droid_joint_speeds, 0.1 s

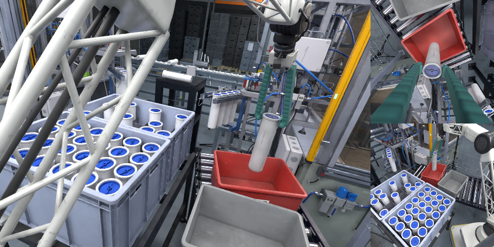R joints -22 29 70 1 57 -3, 1049 400 223, 37 17 -91, -41 91 0, 78. Torso joints 245. Camera 314 -148 513, 44 80 -41, 89 -44 11

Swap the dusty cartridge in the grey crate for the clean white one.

[0.01, 0.05, 0.35, 0.01, -0.40, -0.02, 0.65, 0.000]
